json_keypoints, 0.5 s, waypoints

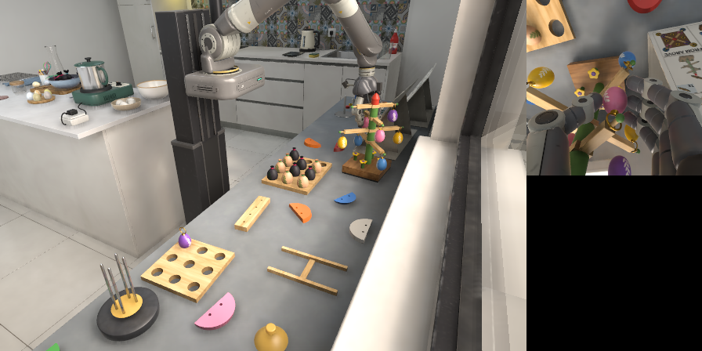R 549 271 993, 9 -5 -99, 30 95 -2, 34, tips 0 -29 175, 30 25 178, 0 28 178, -30 25 178. Base. Camera 840 -1044 1451, -45 76 -48, 87 49 -3
{"arm": {"points": [538.0, 276.4, 1112.6, 540.5, 245.1, 993.7, 556.9, 296.3, 992.8], "thumb": [0.0, -28.9, 175.5], "index": [30.3, 25.1, 177.8], "middle": [0.0, 28.2, 178.4], "ring": [-30.3, 25.1, 177.8]}, "base": [0.0, 0.0, 0.000]}

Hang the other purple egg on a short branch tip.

{"arm": {"points": [538.1, 276.4, 1112.2, 538.6, 238.8, 993.4, 559.0, 302.7, 992.2], "thumb": [0.0, -35.9, 175.5], "index": [30.3, 33.5, 177.8], "middle": [0.0, 33.9, 178.4], "ring": [-30.3, 33.5, 177.8]}, "base": [-0.1, 0.0, 0.000]}
